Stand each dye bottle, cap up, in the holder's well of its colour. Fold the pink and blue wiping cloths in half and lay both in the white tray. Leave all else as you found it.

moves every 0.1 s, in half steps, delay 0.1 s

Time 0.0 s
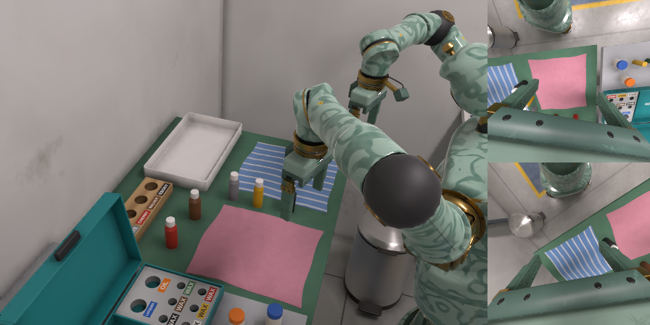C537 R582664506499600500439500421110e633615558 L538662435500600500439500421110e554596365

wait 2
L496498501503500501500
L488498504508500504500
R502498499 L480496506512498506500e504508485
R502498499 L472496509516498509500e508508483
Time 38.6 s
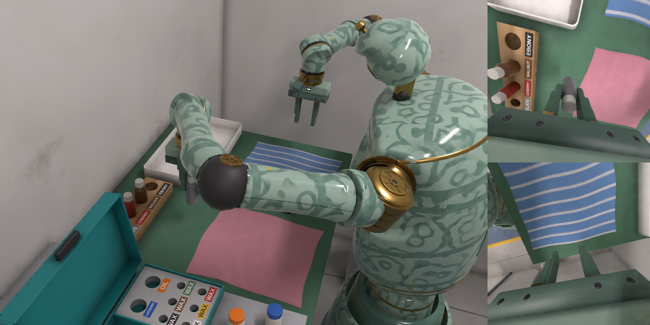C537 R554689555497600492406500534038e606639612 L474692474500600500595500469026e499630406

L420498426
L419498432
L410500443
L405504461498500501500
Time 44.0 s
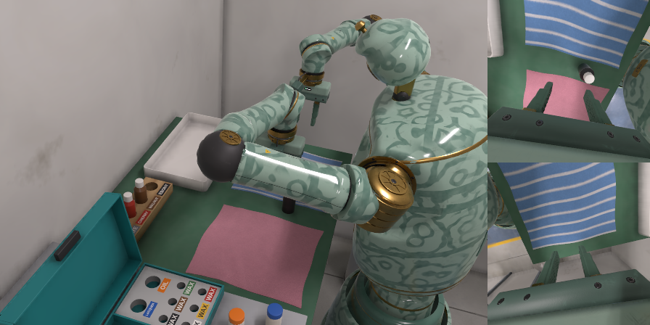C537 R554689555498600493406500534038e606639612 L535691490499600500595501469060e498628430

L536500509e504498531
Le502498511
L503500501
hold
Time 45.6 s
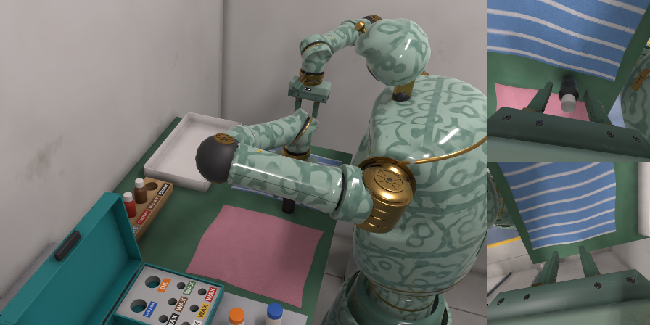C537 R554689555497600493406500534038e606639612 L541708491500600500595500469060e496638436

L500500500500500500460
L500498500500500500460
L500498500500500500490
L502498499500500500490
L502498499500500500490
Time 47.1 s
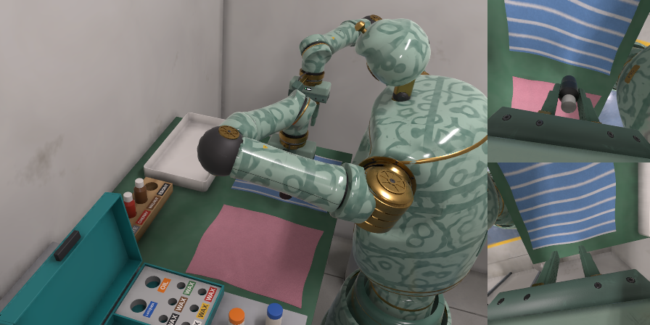C537 R554689555497600492406500534038e606639612 L535693492500600500595500469032e497629430

L397494513
L393500513
L397500513499500503500
L396500511
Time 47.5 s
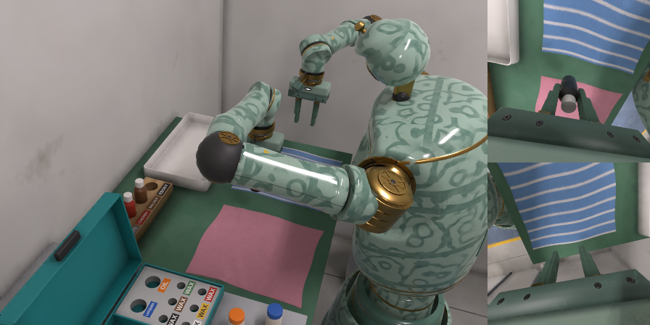C537 R554689555497600493406500534038e606639612 L514693494501600500595499469032e497629424

L393502513
L395502514
L397502513
L394502512
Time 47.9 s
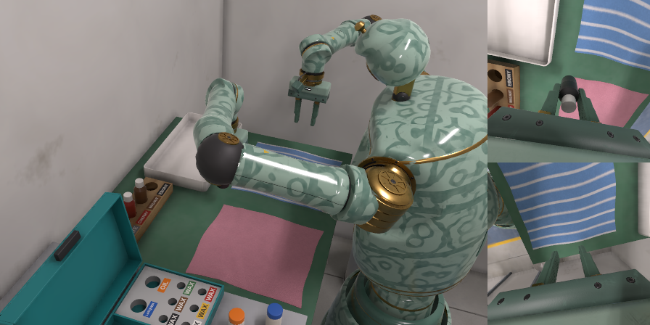C537 R554689555497600493406500534038e606639612 L492693497501600500595499469032e497630426

L394502512
L395500514499500503500
L397500513
L397502513
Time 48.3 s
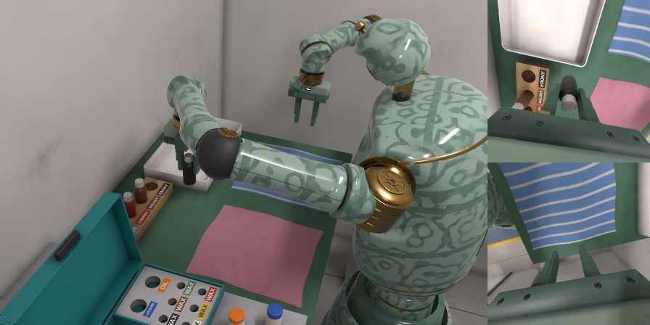C537 R554689555497600493406500534038e606639612 L470693500501600500595499469032e497632433

L395502514
L404504512
L432516510
L463526506
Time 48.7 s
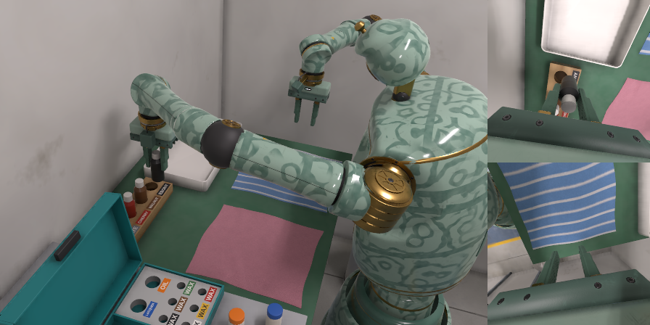C537 R554690555497600493406500534038e606639612 L451695503501600500595499469032e499637448

L487520502
hold
L500500500
hold
L502502499
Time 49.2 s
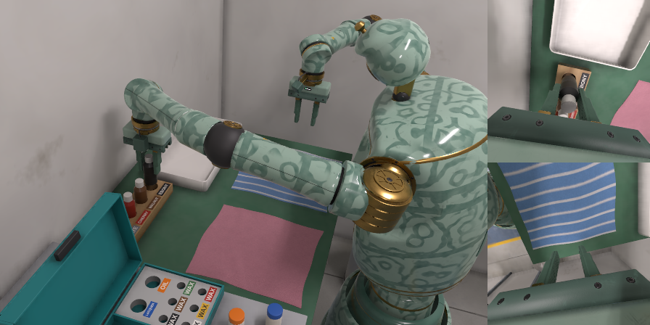C537 R554689555497600493406500534038e606639612 L449697503500600500595500469032e499639450

L502508499
L502516499
L502526499
L502532499
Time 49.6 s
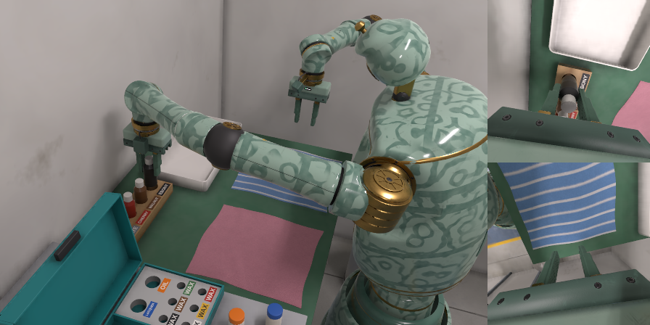C537 R554689555497600492406500534038e606639612 L449700503500600500595500469032e499641450

L500532500
L500528500
L500516500
L502504499
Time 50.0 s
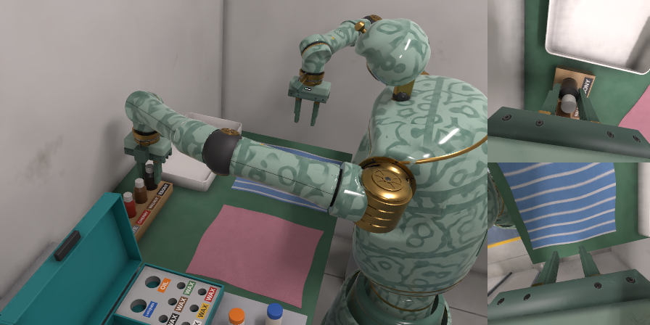C537 R554689555497600493406500534038e606639612 L449706503500600500595500469032e498644450

hold
hold
L502504499498500501528
hold
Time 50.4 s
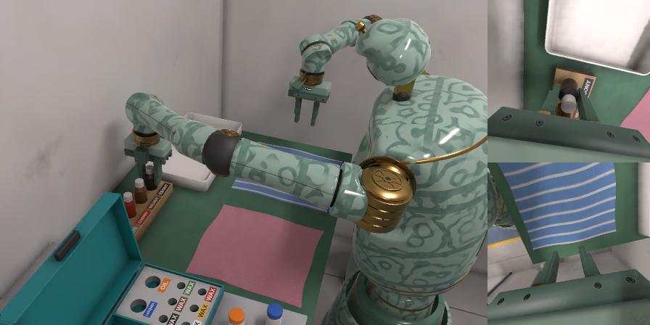C537 R554690555497600493406500534038e606639612 L449706503500600501595500469032e498644450

hold
hold
hold
hold
hold
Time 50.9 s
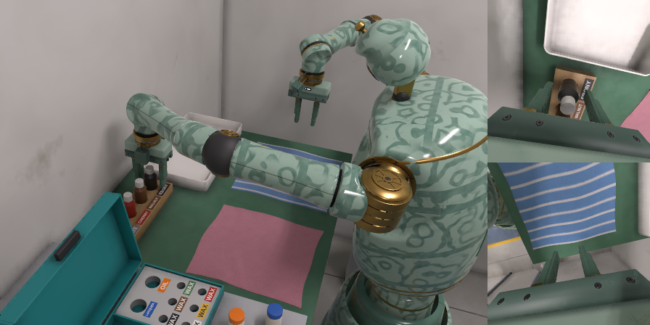C537 R554689555497600493406500534038e606639612 L449707503500600500595500469060e498644450

hold
R495504479 L500478500
R487508456 L502454499
R477514428 L505426494
R471518408 L511418485502500499500
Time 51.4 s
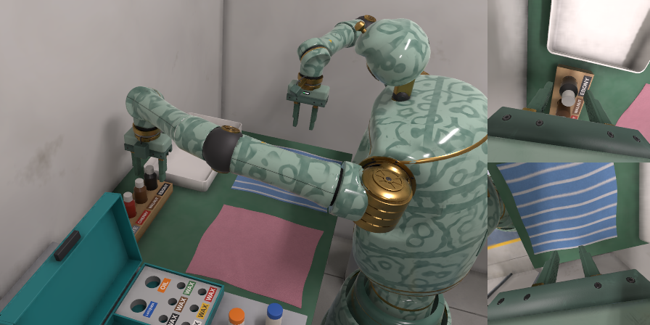C537 R552691547498600493406500534038e596639609 L450699502499600500595501469060e498640449

R467520396e387502449 L533438460
R465520393e388502436 L554474434
R465522393 L568502419503502498500
R465522393 L573514416502502496478
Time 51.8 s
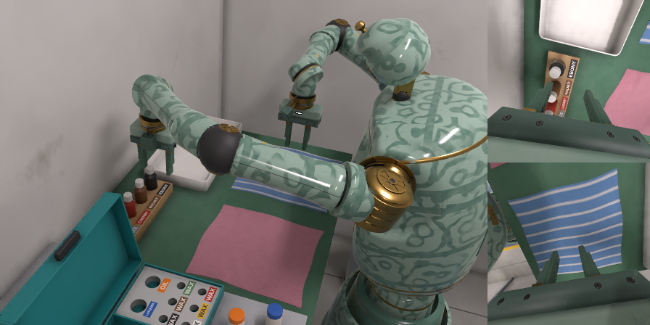C537 R545696526498600493406501534038e573640597 L459691491499600501595501468060e497631429

R465522393 L576520416502500496500
R465520393 L573520416502500496500
R466522395 L573520416502502496500
R465522393499500503500 L575520415502502496500
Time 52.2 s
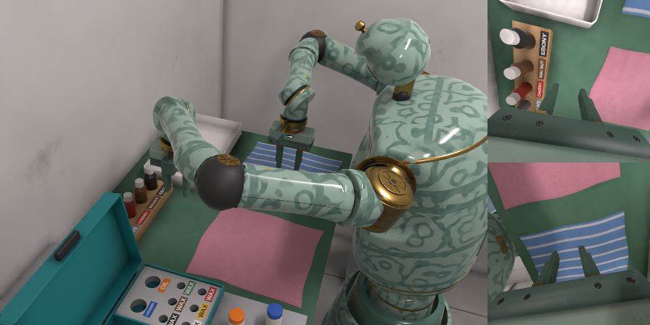C537 R537701504498600493406501534038e556643578 L473695474500600503595501468038e499632405

R465522393 L573520416
R467520399 L573520416502500496500
R473516419 L574520417502500496500
R481512440 L574520417503502498500
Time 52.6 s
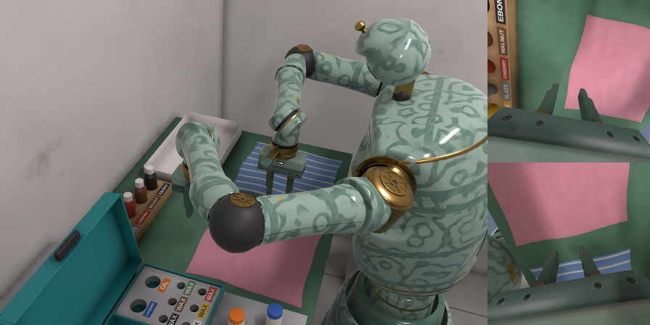C537 R531705484498600493406500534038e546645558 L488699456501600505595501467038e507636384

R490506468 L574518417
L575518415501502497500
L573518419502500496500
L568520422
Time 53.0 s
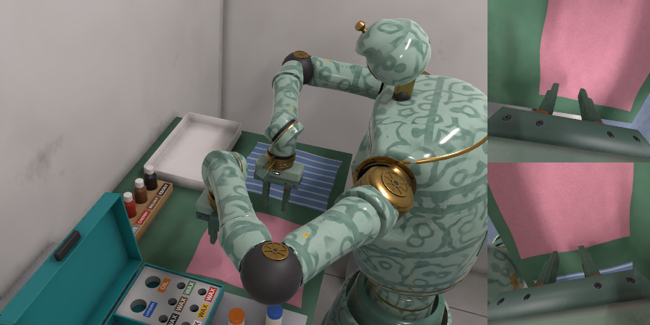C537 R530706479497600493406500534038e545646555 L503703439502600507594501466038e522644366

L557516434501500497500
L543512453
L523506477
L509502492
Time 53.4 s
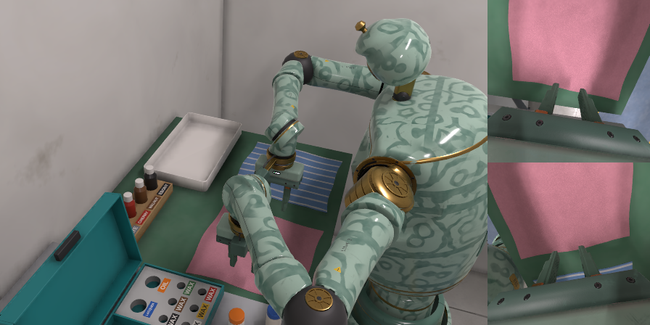C537 R530706479497600492406500534038e545646555 L511706429502600508594501466038e535651357

hold
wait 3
L500500500
L499500498
hold
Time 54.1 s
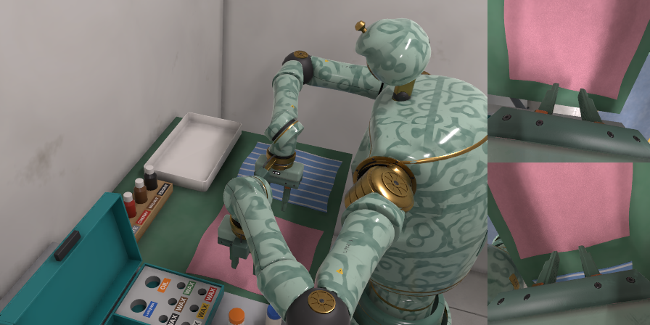C537 R530706480497600492406500534038e545646555 L511706429503600507594500466038e535651357

hold
hold
R499512498 L501512502
R498528497 L501526502
R497544495 L502542503
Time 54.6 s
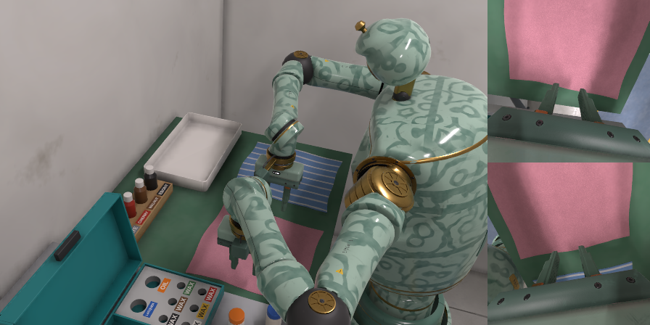C537 R529707479497600492406500534038e545648554 L511708429503600507594500466038e534651357

R498548494 L502548503
R499542496 L501542502
R501530497 L500528500
R502514499 L503514501
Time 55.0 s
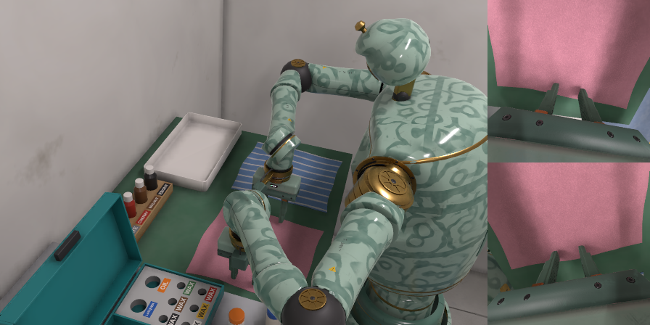C537 R529716478497600493406500534038e545653553 L511716429503600507594500466038e533652358

R503504501 L503504501
hold
hold
R500504500 L502504499
R500506500500500500493 L502506499502500499493
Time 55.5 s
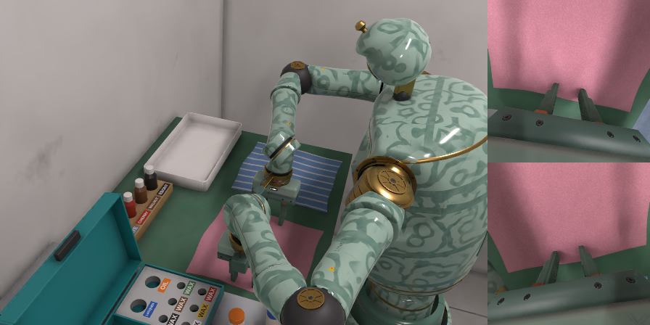C537 R529717478497600493406500534038e545653553 L511717429502600507594500466038e533652358

hold
R501508502500500500493 L500506500500500500493
hold
R500508500500500500493 L500506500500502500493
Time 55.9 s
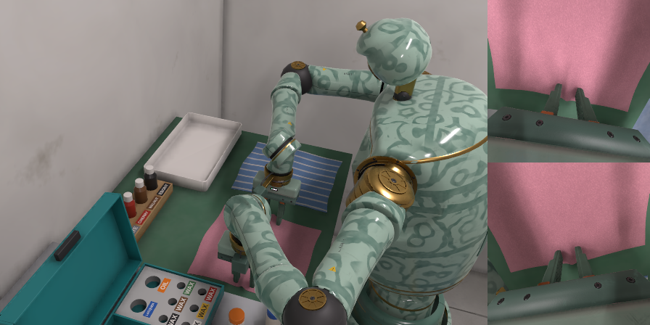C537 R529717478497600492406500534025e545653553 L511717429502600507594500466028e533652358

hold
R498508501500500500493 L500506500502500499493
hold
R498508501500500500495 L500506500500500500494
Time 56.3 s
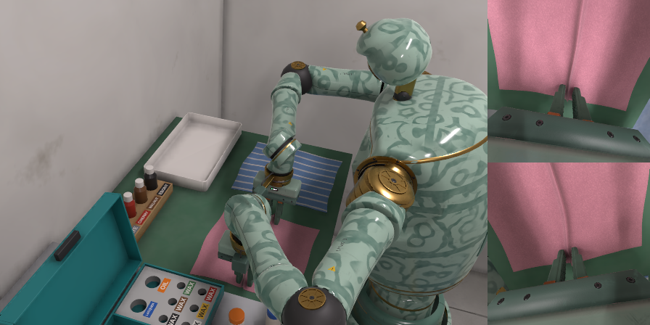C537 R529717478497600492406500534013e545653553 L511717429502600508594500466015e533652358

hold
R498508501502500499497 L500506500500500500497
hold
L500506500501500497497
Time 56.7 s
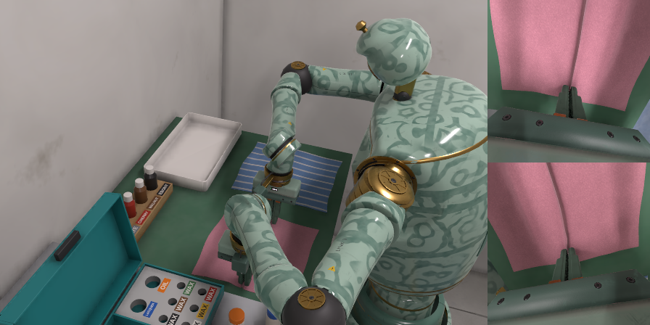C537 R529717478497600493406500534002e545653553 L511717430502600507594501466003e533652358

R499508503500500500500
R499508503500500500497
hold
hold
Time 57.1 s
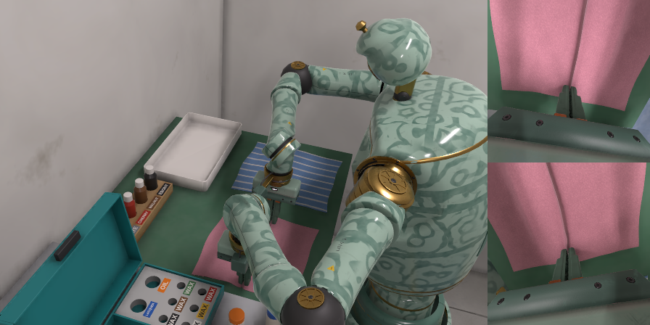C537 R529717478497600492406500534002e545653553 L511717430503600507594500466002e533652358

R500492500502500499504 L502490499500500500504
R498472501 L502472499
R500442500500500500500 L500444500
R501422502 L501422502
R503414501e504454502 L501412502500500500500
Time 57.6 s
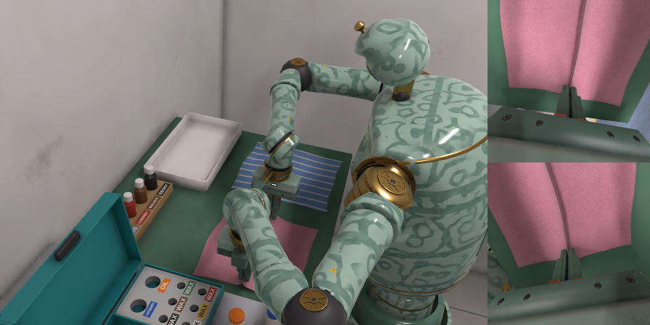C537 R529710478497600492406500534002e545647553 L511710429503600507594500466002e534651357

R500410500 L500410500
R499410503 L498410501
R497412507 L497410507
R494416516 L492414517
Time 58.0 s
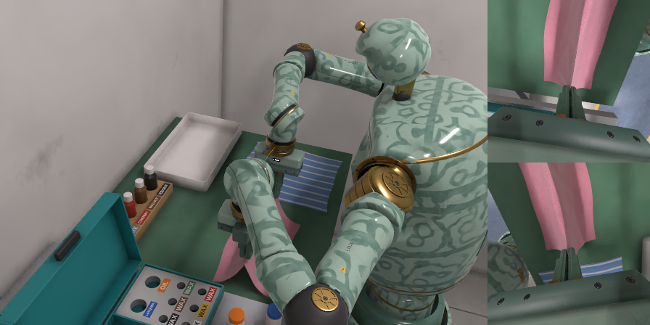C537 R529691479497600492406500534002e547636554 L511691430502600508594500466002e532647358

R490420524 L488420525e466456528
R488434525 L489434527e471458525
R492458520 L492456520e479468519
R495480511 L495478511
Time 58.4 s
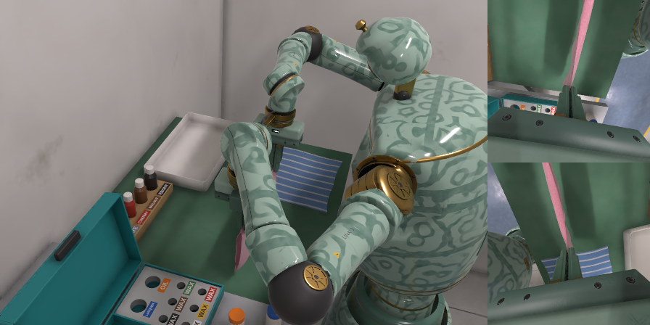C537 R527676483497600492406500534002e550627557 L509676434503600507594500466002e526640363

hold
hold
hold
hold
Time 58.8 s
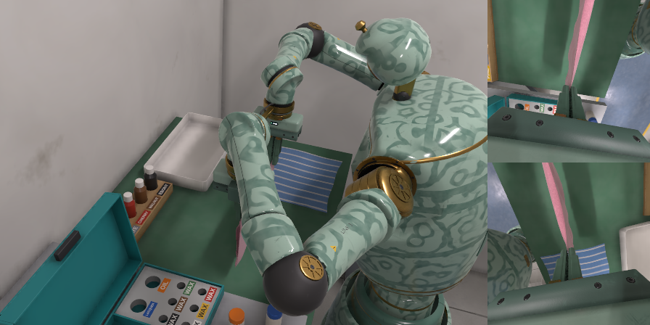C537 R526675484497600493406500534002e550627557 L509674435503600507594500466002e526639364

hold
hold
hold
hold
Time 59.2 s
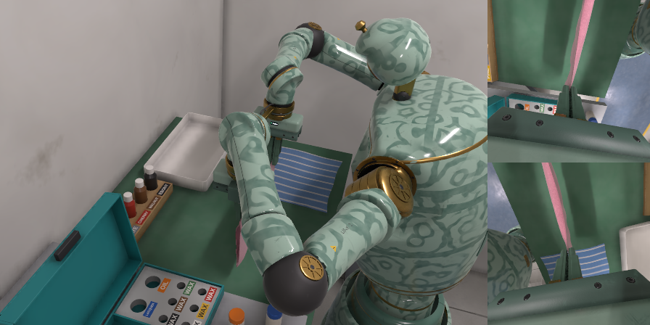C537 R526675484497600493406500534002e550627557 L509675435503600507594500466002e526639364

hold
hold
hold
hold
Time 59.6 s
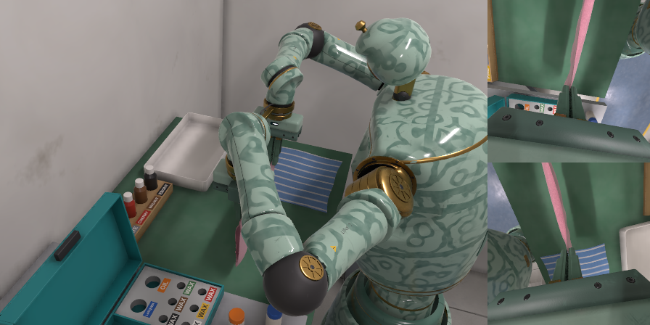C537 R526675484497600493406500534002e550627557 L509675435503600507594500466002e526639364

hold
hold
R490498521501500502500 L490498521502500503500
R479496544502500506500 L479496544502498506500
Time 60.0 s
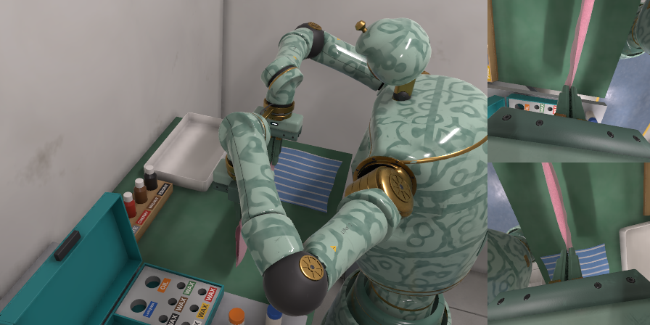C537 R526675484497600493406500534002e550627558 L509675435503600508594500466002e525638365

R466496574501500509500 L467496571501498509500
R457494593505500511500 L457494590504500512500
R452494603505500511500 L451494602506500513500
R450494604506500513500 L449494603507498514500e449464581
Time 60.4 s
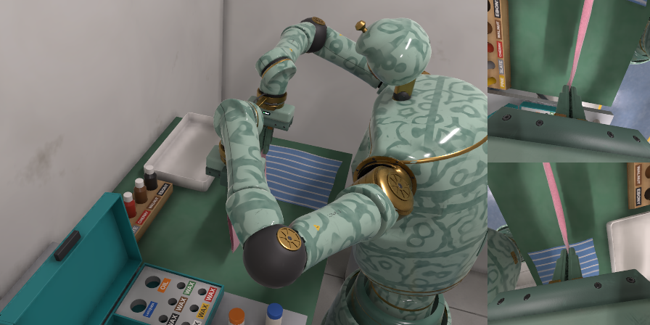C537 R518674500491599495406493534002e555625570 L501674451497600509594506466002e513631378

R450494604505498514500 L449494603506498515500
R452494603506498513500 L449492603506500515500
R450492604506500513500 L449494606506500515500
R449494603506500513500 L449494603506498515500
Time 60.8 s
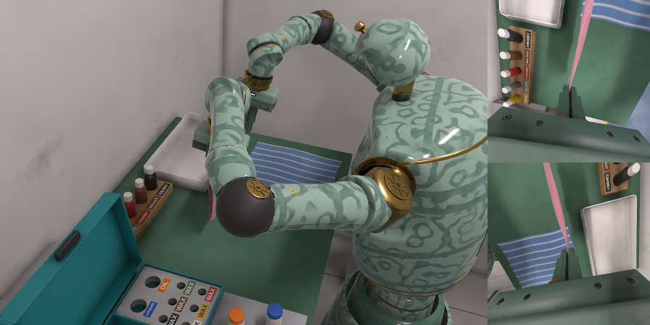C537 R508673521482598497407484532002e563625581 L491673472488599512593515467002e504625396

R450494604505500514500 L448492604506498515500
R450494604505500514500 L449492603506500515500
R450492604505500514500 L448492604506500515500
R452492603506498513500 L448492601506500515500
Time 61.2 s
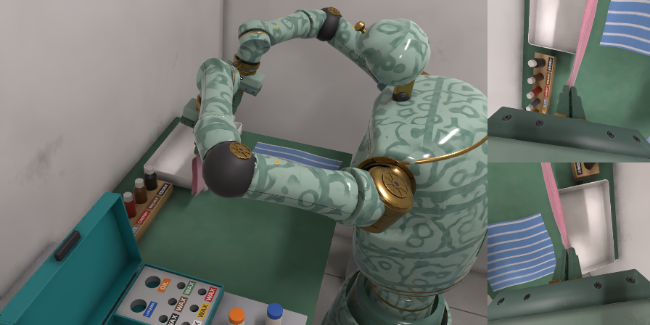C537 R497672543473596500408475531002e569627589 L481672494479597515592525468002e500623416

R450494604506498513500 L448492604506498515500
R451494602505500514500 L448494601506498515500
R447496600506500515500 L443496597506500515500
R441502594506500515500 L440500592507500517500
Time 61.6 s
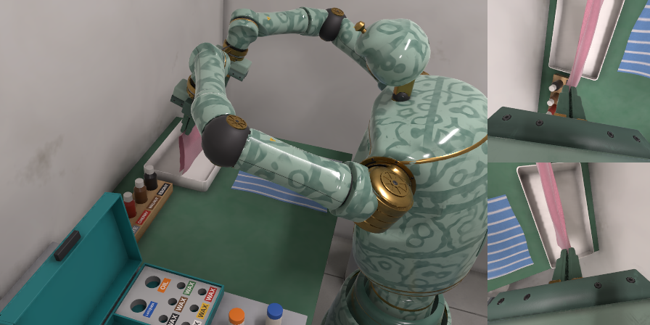C537 R486670565465594503411466530002e572629592 L470671515470594518589534470002e500624437

R429516580507500517500 L428512579506500520500
R422528563508500519500 L418526561506500520500
R422542542507500517500 L419540541505500518500
R435552525505500514500 L431550523505500514500
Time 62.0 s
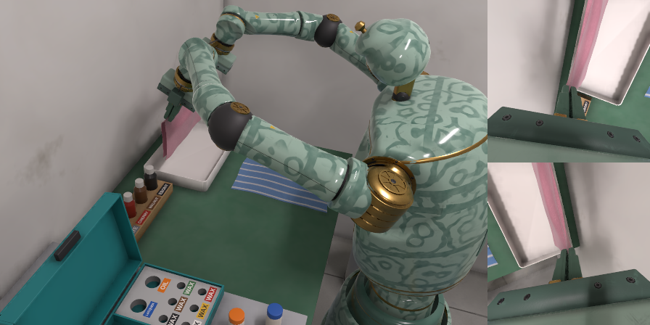C537 R472674581455589506415455528002e566636590 L455675531460589522585545472002e502631452

R477558506501500502500 L475556503501500502500
R522556490498500489500 L519556489496498491500
R548552482495502482500 L545552481493498483500
R554552480494502480500 L553552478494500480500
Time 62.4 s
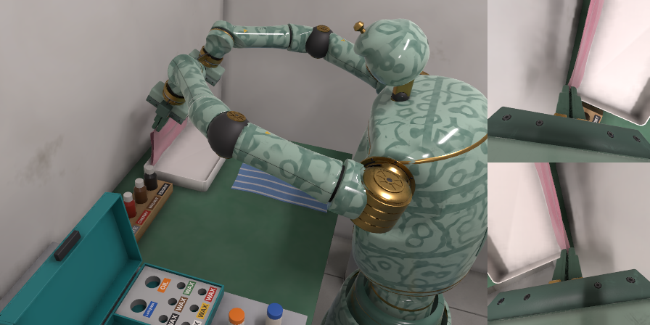C537 R469686582456590506414456528002e565641590 L453686532461590521586543472002e500637453

R556554479492500478500 L553554478492500478500
R556554479492500478500 L550554478492500478500
R556552479492500478500 L551552479492498478500
R554552480492500478500 L553550478494498480500
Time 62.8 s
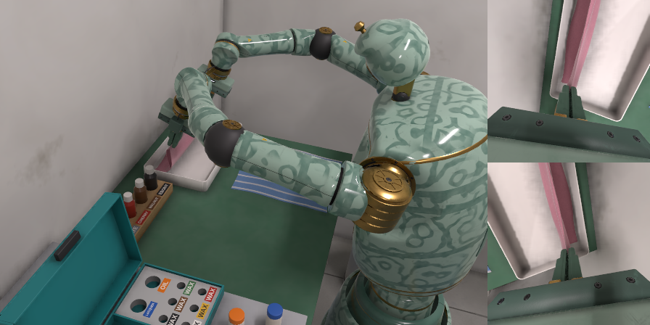C537 R480697578469595502409470530002e568644593 L464698529475595517591529470002e499641450

R554550480492500478500 L553550478492500481500
R556550479492502478500 L551550479492500478500
R551544482492502478500 L547544480492500478500
R545538484494500480500 L542538483492500481500
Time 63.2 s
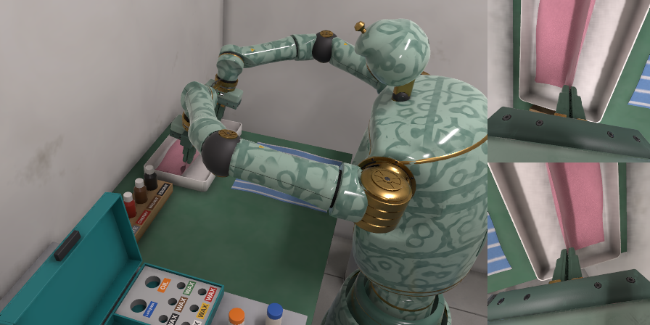C537 R490708575483599497406485531002e570647595 L474708525489599513594515469002e498646448

R537528484495500482500 L534530486494500485500
R531522486497500485500 L528522488495500486500
R518512490 L515510490
R508504494
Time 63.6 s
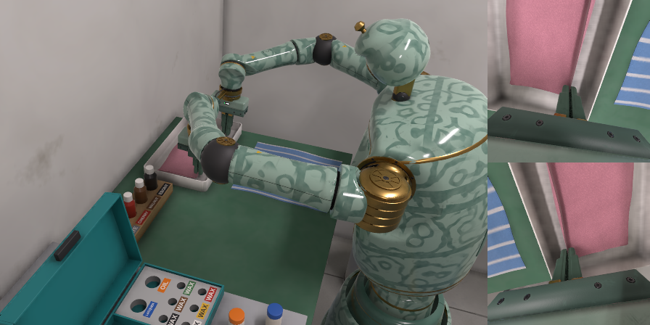C537 R497714572494600494405496531002e570649595 L481714523499600509595504469002e497648448

R503498498499500498500
hold
L502500499
R502500499500500500516 L502500499500500500516
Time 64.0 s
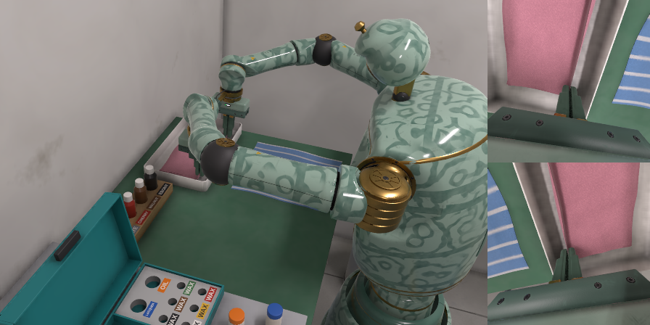C537 R497714572495600493405497531002e570649595 L481714523500600509595503469002e497648448

hold
hold
hold
hold
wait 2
